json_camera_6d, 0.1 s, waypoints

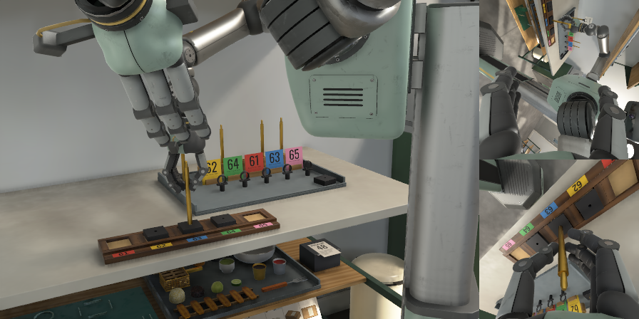R -125 62 1234, 3 96 27, -98 -1 17, 6, tips 0 -8 145, 23 22 146, 0 16 145, -23 23 146. L -72 -100 552, 18 22 96, -12 -96 24, 126, tips 0 76 145, 23 -74 147, 0 -74 147, -23 -74 147. Base. Camera 527, -3 -96 -27
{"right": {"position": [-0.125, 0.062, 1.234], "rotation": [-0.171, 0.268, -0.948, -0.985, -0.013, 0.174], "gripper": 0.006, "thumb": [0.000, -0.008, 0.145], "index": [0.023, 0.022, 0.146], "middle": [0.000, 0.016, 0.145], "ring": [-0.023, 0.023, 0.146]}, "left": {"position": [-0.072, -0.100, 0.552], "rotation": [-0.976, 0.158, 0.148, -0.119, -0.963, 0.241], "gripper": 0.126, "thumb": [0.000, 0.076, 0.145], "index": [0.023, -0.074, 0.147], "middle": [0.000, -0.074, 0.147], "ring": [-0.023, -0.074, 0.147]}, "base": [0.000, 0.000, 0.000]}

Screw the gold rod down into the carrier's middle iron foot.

{"right": {"position": [-0.125, 0.062, 1.235], "rotation": [-0.156, 0.268, -0.951, -0.987, -0.007, 0.160], "gripper": 0.019, "thumb": [0.000, -0.015, 0.143], "index": [0.023, 0.022, 0.147], "middle": [0.000, 0.022, 0.145], "ring": [-0.023, 0.022, 0.147]}, "left": {"position": [-0.072, -0.099, 0.552], "rotation": [-0.977, 0.157, 0.143, -0.117, -0.960, 0.253], "gripper": 0.126, "thumb": [0.000, 0.076, 0.145], "index": [0.023, -0.074, 0.147], "middle": [0.000, -0.074, 0.147], "ring": [-0.023, -0.074, 0.147]}, "base": [0.000, 0.000, 0.000]}
